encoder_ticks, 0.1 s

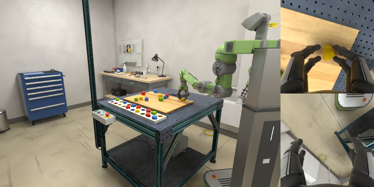R joints 24 -20 96 39 115 154 0, 451 -365 89, 0 0 -100, 0 100 0, 126, tips 18 -74 147, 18 74 147, -18 74 147, -18 -74 147. L joints 14 -2 80 32 55 -138 89, 544 298 55, 4 -4 -100, -65 -76 0, 34, tips 19 25 147, 18 -25 146, -18 -25 146, -18 25 146. Torso joints 643. Base. Camera -969 904 523, 96 -11 -25, -11 -99 -1
2325,1817,3142,2495,3355,3800,2053,126,18,-74,147,18,74,147,-18,74,147,-18,-74,147,2203,2021,2954,2417,2673,481,3058,34,19,25,147,18,-25,146,-18,-25,146,-18,25,146,643,0,0,2048

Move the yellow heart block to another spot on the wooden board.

2325,1817,3142,2495,3355,3800,2053,126,18,-74,147,18,74,147,-18,74,147,-18,-74,147,2203,2020,2953,2419,2672,483,3057,18,19,18,146,18,-17,146,-18,-17,146,-18,17,146,643,0,0,2048
